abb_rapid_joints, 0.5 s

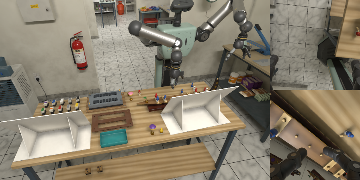R joints 128 34 -123 111 -66 28 29, 492 -169 151, -4 6 -100, -71 70 7, 28, tips 0 -23 145, 23 102 129, 0 22 147, -23 102 130. L joints -7 142 17 121 -61 45 -125, 418 343 266, 0 0 -100, 0 -100 0, 126, tips 0 76 145, 23 -102 129, 0 -74 147, -23 -102 129. Torso joints 680. Base. Camera 1442 -633 850, -80 15 -58, 20 98 -3
T_ROB_R: MoveAbsJ [128.5,33.9,-123.2,111.2,-66.2,28.4,28.7], vmax, fine, tool0;
T_ROB_R: g_MoveTo 27.7;
T_ROB_R: Set_thumb [0.0,-23.3,145.0];
T_ROB_R: Set_index [23.0,102.5,129.3];
T_ROB_R: Set_middle [0.0,22.1,147.1];
T_ROB_R: Set_ring [-23.0,101.8,129.6];
T_ROB_L: MoveAbsJ [-6.5,141.7,17.3,121.2,-61.3,44.8,-125.3], vmax, fine, tool0;
T_ROB_L: g_MoveTo 126.1;
T_ROB_L: Set_thumb [0.0,75.5,145.0];
T_ROB_L: Set_index [23.0,-102.4,129.2];
T_ROB_L: Set_middle [0.0,-74.1,146.5];
T_ROB_L: Set_ring [-23.0,-102.4,129.2];
Set_torso [680.4];
Set_base [0.0,0.0,0.0];

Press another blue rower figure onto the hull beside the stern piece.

T_ROB_R: MoveAbsJ [129.6,30.7,-123.6,114.1,-63.1,28.9,13.1], vmax, fine, tool0;
T_ROB_R: g_MoveTo 27.8;
T_ROB_R: Set_thumb [0.0,-22.6,144.9];
T_ROB_R: Set_index [23.0,101.6,129.6];
T_ROB_R: Set_middle [0.0,22.2,147.0];
T_ROB_R: Set_ring [-23.0,102.1,129.3];
T_ROB_L: MoveAbsJ [-6.5,141.7,17.3,121.2,-61.3,44.9,-125.3], vmax, fine, tool0;
T_ROB_L: Set_thumb [0.0,75.7,144.9];
T_ROB_L: Set_index [23.0,-103.1,128.7];
T_ROB_L: Set_ring [-23.0,-103.1,128.7];
Set_base [0.0,-0.1,0.0];
